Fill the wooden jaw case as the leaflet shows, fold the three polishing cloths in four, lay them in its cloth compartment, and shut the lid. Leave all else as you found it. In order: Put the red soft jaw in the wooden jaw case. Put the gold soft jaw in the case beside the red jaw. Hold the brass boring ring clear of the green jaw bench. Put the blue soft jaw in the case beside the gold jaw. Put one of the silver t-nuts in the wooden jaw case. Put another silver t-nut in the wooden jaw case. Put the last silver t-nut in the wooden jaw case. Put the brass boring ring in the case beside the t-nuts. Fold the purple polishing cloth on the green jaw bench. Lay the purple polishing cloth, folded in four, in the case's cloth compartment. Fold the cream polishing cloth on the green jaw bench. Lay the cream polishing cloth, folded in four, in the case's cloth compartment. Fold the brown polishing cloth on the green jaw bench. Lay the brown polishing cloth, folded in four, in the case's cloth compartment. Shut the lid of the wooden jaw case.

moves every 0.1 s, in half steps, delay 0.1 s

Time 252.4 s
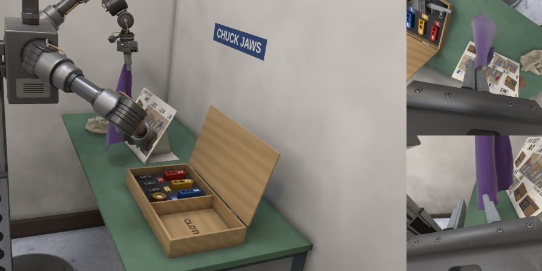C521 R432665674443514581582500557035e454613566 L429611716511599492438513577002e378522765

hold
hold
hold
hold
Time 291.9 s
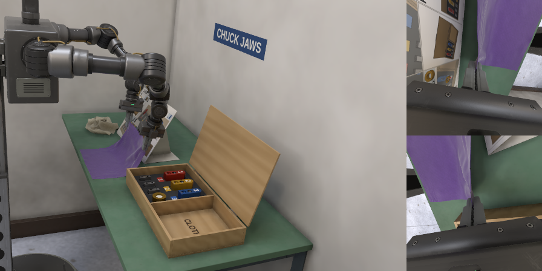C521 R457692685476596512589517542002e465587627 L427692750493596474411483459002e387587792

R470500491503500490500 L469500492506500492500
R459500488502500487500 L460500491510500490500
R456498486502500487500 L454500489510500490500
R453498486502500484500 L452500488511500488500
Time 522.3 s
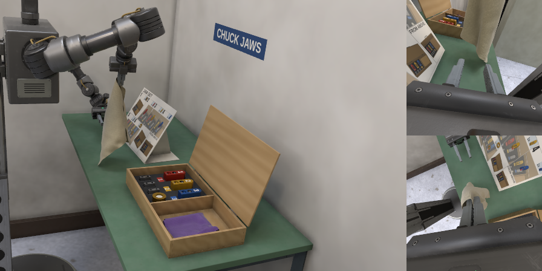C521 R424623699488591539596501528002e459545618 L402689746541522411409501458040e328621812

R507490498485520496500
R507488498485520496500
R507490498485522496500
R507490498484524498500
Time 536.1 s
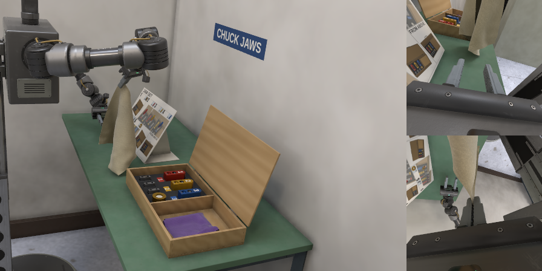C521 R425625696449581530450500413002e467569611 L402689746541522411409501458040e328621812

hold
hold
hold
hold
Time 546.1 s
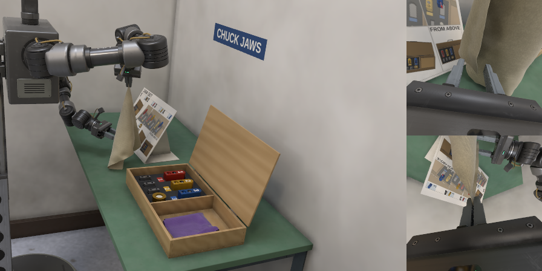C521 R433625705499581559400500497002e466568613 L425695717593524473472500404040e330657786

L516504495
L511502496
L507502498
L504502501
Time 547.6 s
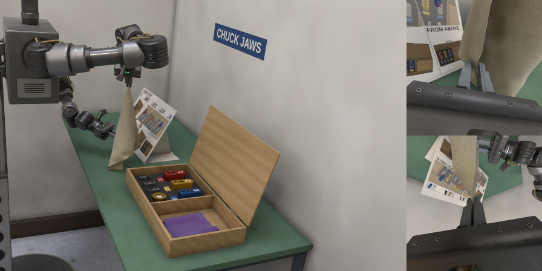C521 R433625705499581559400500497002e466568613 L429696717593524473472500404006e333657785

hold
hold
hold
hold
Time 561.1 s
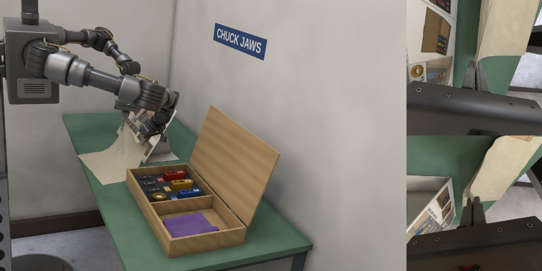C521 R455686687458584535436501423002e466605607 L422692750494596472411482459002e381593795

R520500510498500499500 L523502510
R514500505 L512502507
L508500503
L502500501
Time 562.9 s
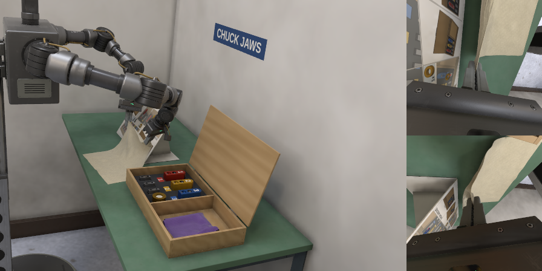C521 R458685689459585534436501423002e467604610 L425691752493596472411481459002e382592794

R459472484502496504500 L456462482495500506500
R456468482504496505500 L452460481497500508500
R456466482504496505500e503484470 L453458482497500508500
R455466483504496505500e502486471 L452458481497500508500
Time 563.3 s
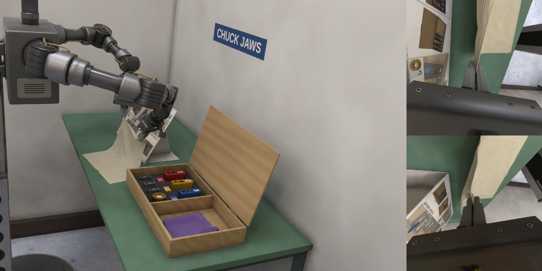C521 R451680686457583535438501422002e467603604 L418685749490595470412478459002e378588798

R453466482502496504500 L452458481497500508500
R453468482504496505500 L452458481
R453468482502496507500 L452458481497500508500e482472514
R455468483502494507500 L452458481497500508500e483472509
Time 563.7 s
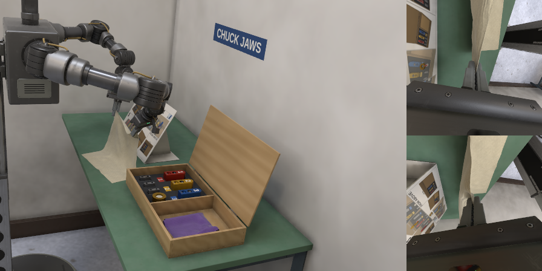C521 R442674683454581535440501420002e467601599 L409677745486594469413474459002e374584801

R455466483502494507500 L453458482496500509500
R457466484504492505500 L455458483494500511500
R457466484504490505500 L457456484493500512500
R457466487502486507500 L458456486493500512500
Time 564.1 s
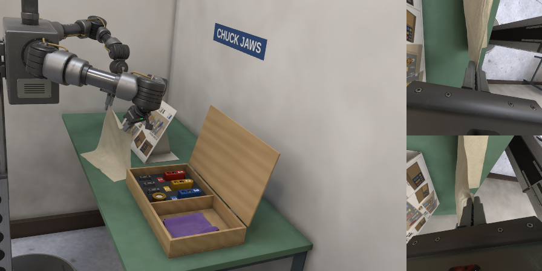C521 R434668680449579535443500418002e467600595 L400669742482592466414468460002e371580803

R458464488504486508500 L458456486493502515500
R458464488504484508500 L459456484493502515500
R460464487504484508500 L459456484492500517500
R460464487503484510500 L459456484493500515500
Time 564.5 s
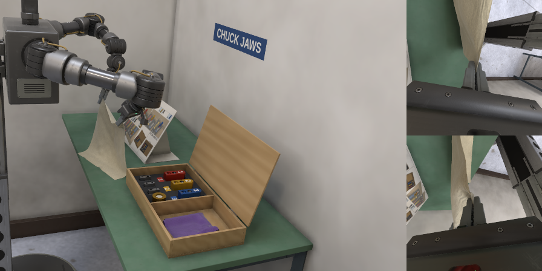C521 R426661677443576532450500413002e467598593 L392661739474589463417459462002e368576805

R457464487503484510500 L458456486493500515500
R458464488504484508500 L458454486492500514500
R460464487504484508500 L459454484492500514500
R461466488504486508500 L459456484492500517500
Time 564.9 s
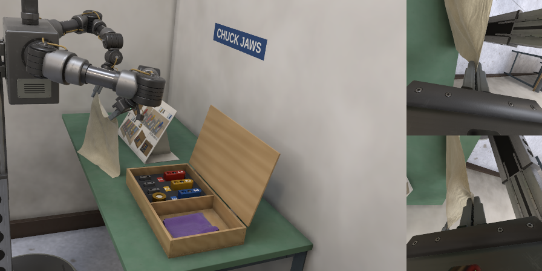C521 R418654675436572527461499408002e467596593 L384651736465584458422449463002e364572806

R460468487504486508500 L459456484493500515500e486480505
R463472486504486508500 L461460485493500515500
R465476486502486507500 L464466485493500512500
R467484487502488507500 L464474485493500512500
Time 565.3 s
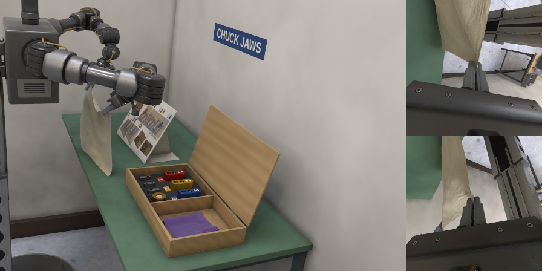C521 R411649673431568523468500405002e467595594 L377644734458579456426442465002e362570807

R468490489501490506500 L465480486494500511500
R470494490501492506500e500498503 L468488486494500511500
R471496488501492506500 L468492486496502509500
R474496488502492504500 L469494484496502509500
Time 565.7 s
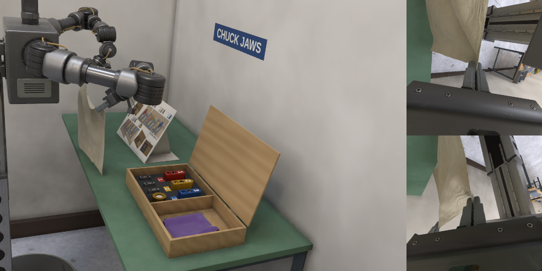C521 R405646670427565519474500403002e467595594 L371640731453575453431436467002e360570808

R473496487502492504500 L468494486496500509500
R473498487502492504500 L471494485496500509500
R474500488499494504500 L471496488497500508500
R477506490500494503500 L476502489496500505500
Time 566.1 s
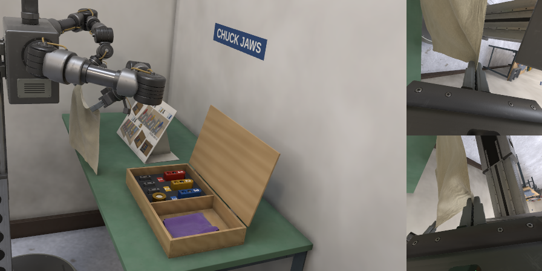C521 R401646668424563516479500402002e467596595 L365639728449570451434431470002e359572809

R483510492500496503500 L480508490
R488516493500496503500 L486518492
R491520496 L489522494
R495516496
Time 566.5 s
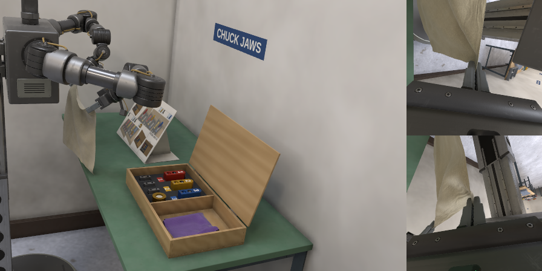C521 R397647667422562514482500402002e467598595 L361640726447569450436429471002e358574810

hold
hold
hold
hold
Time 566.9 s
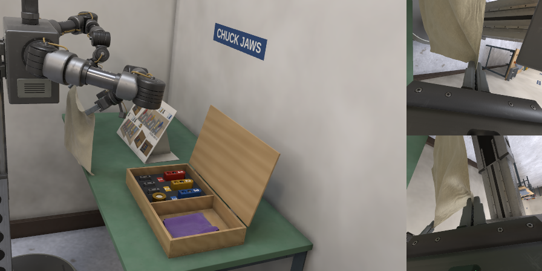C521 R396649666422561514483500402002e467600595 L361642726447569450436429471002e359576810

R498510499501500498500 L498514499503500500500
R497520498 L497526498504500498500e511506496
R495528496 L495534496504500495500
R495528496 L497534498502500494500
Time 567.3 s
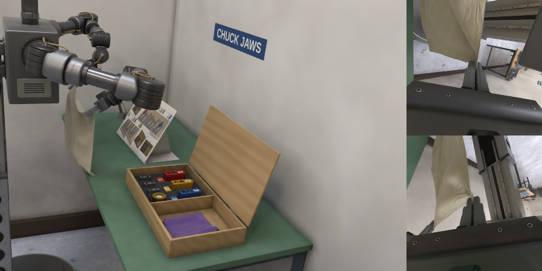C521 R396651666423562514482500402002e466601595 L360645726447569451436430470002e360577809

R498528499500502497500 L502534501503500492500
R502530501500504497500 L509536504503500492500
R509532504499508494500 L520536510506500489500
R515534507498510493500 L527538513507500488500
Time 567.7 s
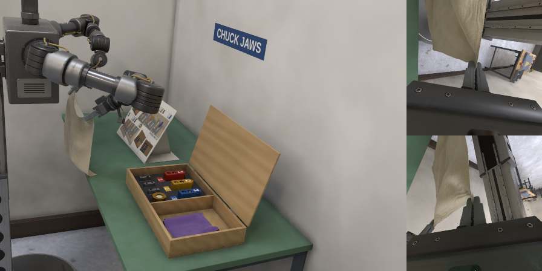C521 R396656666423562515481500402002e466604595 L361651726450573452433433469002e361580809

R524534508497514490500 L533540515508500486500
R529536512497516490500 L535540517508500483500
R530536513497518490500 L535540517508500483500
R532538514496518489500 L537540518509500482500
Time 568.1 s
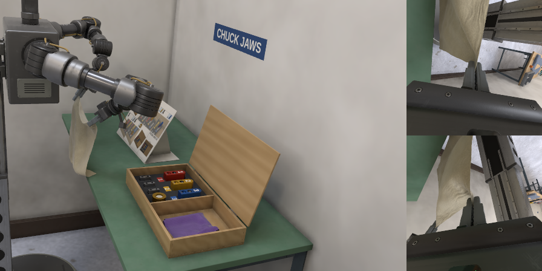C521 R400663667428566520473500404002e465606594 L366659729457578456427440466002e363582808

R532538514496518489500 L537540518508500483500
R533538513496518489500 L537540518508500483500
R533536513497518490500 L537540518508500483500
R533536513496520489500 L538540516508500483500e510510497
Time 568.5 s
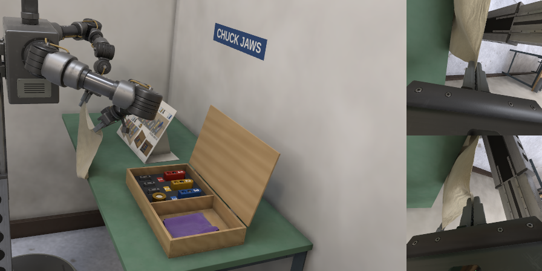C521 R405670670435571526463499407002e464609592 L373666732465585459421450464002e364585808

R533534513497518490500e498506496 L538536516508500483500e508506496
R535534514497516490500 L539534518508500483500
R538530516499514492500 L541530519507500485500
R537526518498512493500 L543530520506500489500
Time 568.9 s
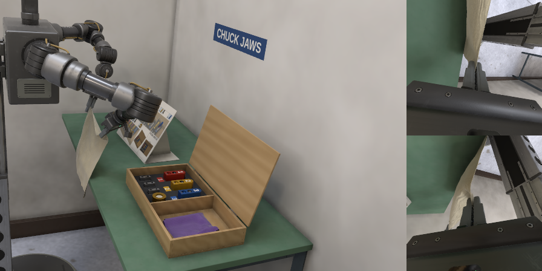C521 R412676672442576531452500412002e464610592 L380673735474590464417460461002e365587807

R539522518496510495500 L544526521504500491500
R539522518498508496500 L544524521504498491500
R539520518498508496500 L544522521504500491500
R539520518498508496500 L544522521504500491500
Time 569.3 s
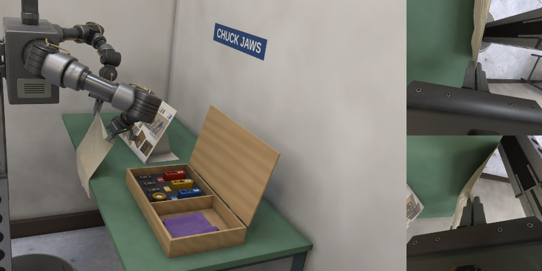C521 R419681676447578534447500415002e464611593 L388679739480592466414467460002e367589806

R539520518498508496500 L546522522504500491500
R539520518498508496500 L546524522504498491500
R539520518498508496500 L546524522504500491500
R541520519498508496500 L544524521503500492500
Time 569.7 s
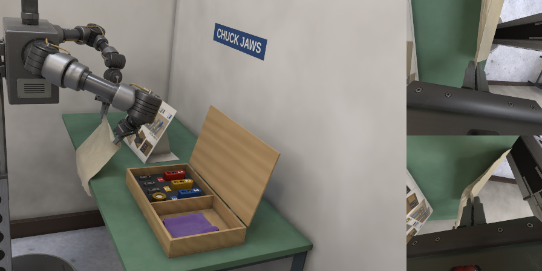C521 R426685679451579535443500418002e464612595 L397683743485594469413473459002e369591805

R541520519497508498500 L544522521503500492500
R541520519497508498500 L544522521504500491500
R541518519498508496500 L546520522504500491500e516500489
R539516518498506496500 L544518521503500492500
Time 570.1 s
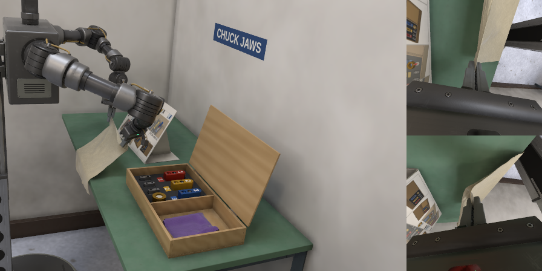C521 R434689683453581536439500421002e464613599 L405687747490595471412478459002e371593803

R538514516498506496500 L543516520502500494500
R536510515498504496500 L541514519504500495500
R536506515496502495500 L541510519
R536504515 L539506518501500498500
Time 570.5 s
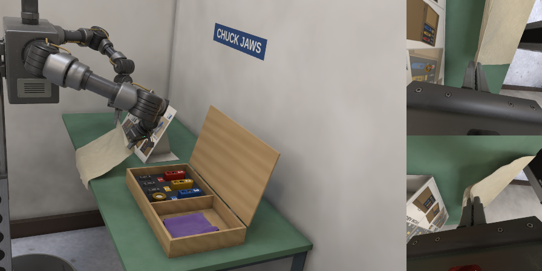C521 R441692686457582537436501423002e464613602 L413691751494596473411482459002e374593801

R535504517496500495500 L537506518
R532504514e505486526 L537506518
R527502513497502498500 L533504515
R524500511497502498500 L529502515
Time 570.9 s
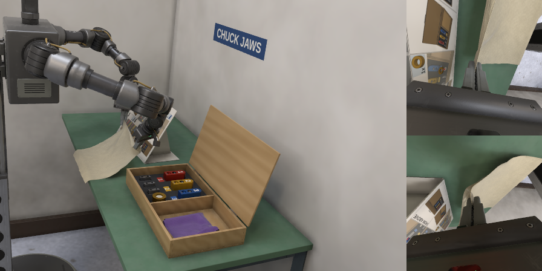C521 R448692689459584535436501423002e465612608 L421692754494596473411483459002e378594798

R517500508 L523502510
R512500504 L515502507
R506500502
hold
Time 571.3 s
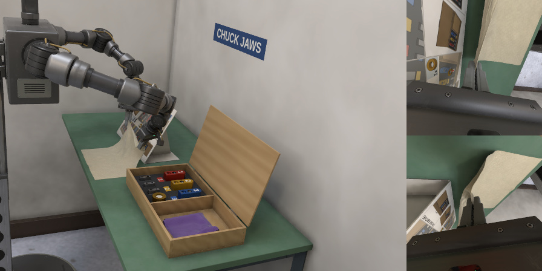C521 R451693690460585534435500424002e465610611 L425693756494596473411483459002e380594796

hold
hold
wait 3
R497500498501498498500 L496500499501500498500
R492500494501494496500 L492498497
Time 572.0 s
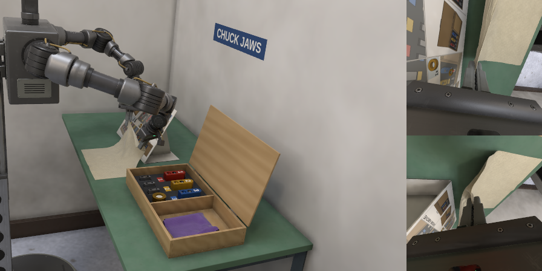C521 R452693691460585534436501423002e465610611 L425693756494596473411483458002e380594796

R484498491502490494500 L484498491504500495500
R477498487502484491500 L478498489503500492500
R472498484503480490500 L471498483504500491500
R467498480503476487500 L465498481506500489500
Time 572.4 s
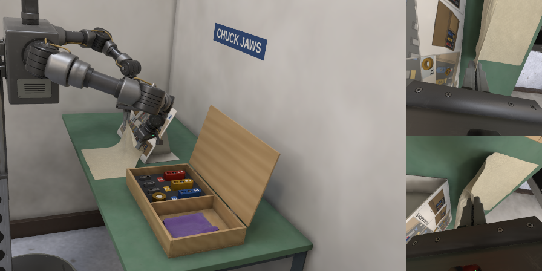C521 R449693689461586533441504419002e465610610 L423692755497597475410487458002e378594797

R465498476504476485500 L461498478507500488500
R465498476504474485500 L460498477507500488500
R464500478505474486500 L460498477506500489500
R463502479505474486500 L461500478506500489500
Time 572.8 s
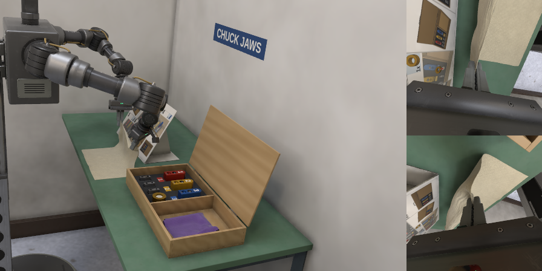C521 R443692685464589529456511411002e466608607 L416692751505598479409495458002e373594801

R463506479504474485500 L463506479506500489500
R462508481504476485500 L461508478506500489500
R460510480504476485500 L460512480507500490500
R460514480505474486500 L460514480506500492500
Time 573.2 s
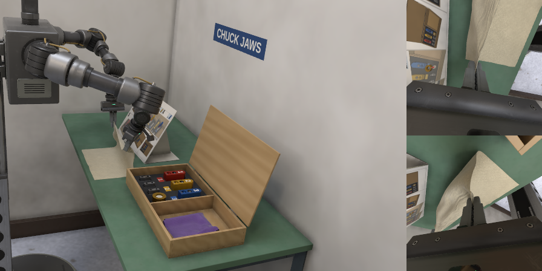C521 R436693681468591526472517406002e466608606 L408693747511598483409503458002e370596803

R460514480505474484500 L462516481506500492500
R462516481505474484500 L463514479506500492500e502512497
R461516482504476485500 L462516481507500490500e503518492
R462518484505476486500 L465518481506500492500
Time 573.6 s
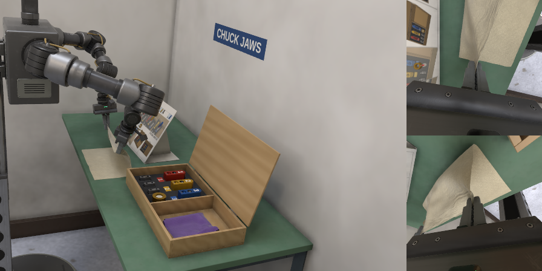C521 R428696678474593524490522403002e465610606 L401696743516598487410510458002e369599803

R463520482504476488500e498510506 L465522483506500492500
R465522483505478486500e497512508 L469524484505498494500
R467526485504478488500 L471526485505500494500
R467528485504480488500 L473528487505500494500
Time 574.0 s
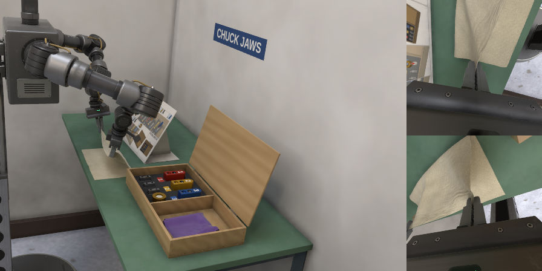C521 R422700674478595523506525403002e465612608 L395700740521597491411516458002e369604802

R469528484503478487500 L473530487505500494500
R469528484503480487500 L473530487505498494500
R471528485504480488500 L474528488504500495500
R473528487503482490500 L476528489504500495500
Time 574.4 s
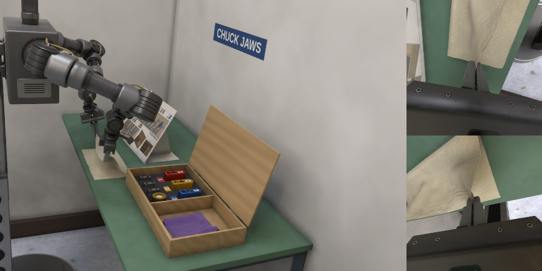C521 R416705672483596522521526406002e463616609 L390706738525597494411520458002e369611800

R476526489504486491500 L478528489504500495500
R480526490503488492500 L482528491
R481528488502490494500 L483526492502500497500
R484528491502490494500 L485526493502500497500
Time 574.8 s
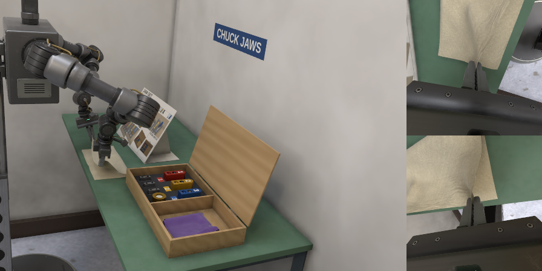C521 R412710669486596523531527409002e461622610 L386711736527596496412523459002e367618799

R483526492502490494500 L485526493504500498500
R484526491502490494500 L486524495504498498500
R486524492501492496500 L488522493
R488522493501494496500 L489518494
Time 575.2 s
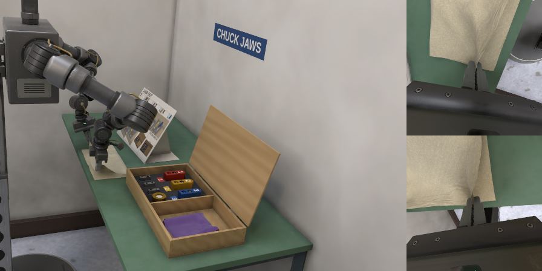C521 R409715668488597523538526411002e459626609 L384716735528596498412525459002e365623798

R491514496 L492514497501500498500
R492510497501496498500 L496510499
hold
hold
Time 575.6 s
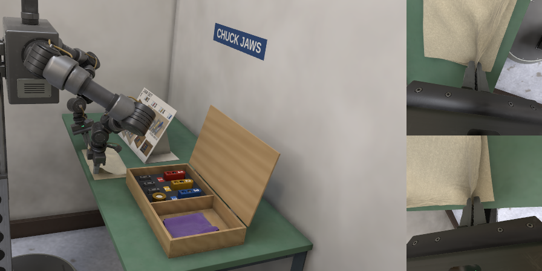C521 R407718667489597524541526412002e458629609 L382718734529596499413526459002e363627797

hold
R500500500500500500540 L500500500500500500540
R500500500500500500540 L498500499500500500540
R500500500500500500540 L498500499500500500540
R500500500500500500540 L500498500500500500540
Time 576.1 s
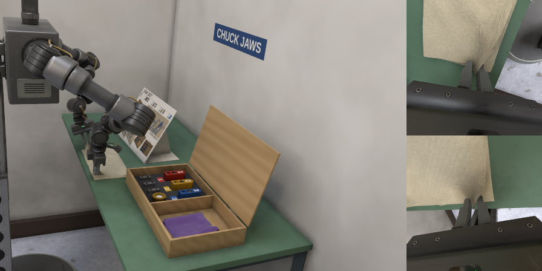C521 R407718667489597524541526413027e458630609 L382718734529596499413526459025e363627797

R500500500500500500535 L500498500500500500528
hold
hold
hold
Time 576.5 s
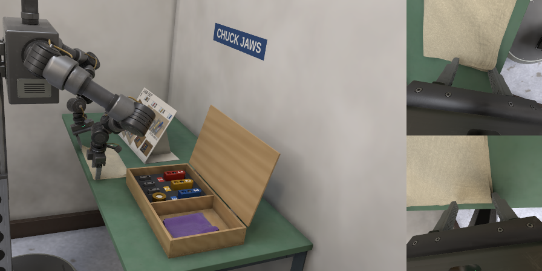C521 R407718667489597524541526413070e458630609 L382718734529596499413526459060e363627797

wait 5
R500498500 L500496500
R500496500 L498490499
R500494500 L497478498
R500494497 L494470498e528478493
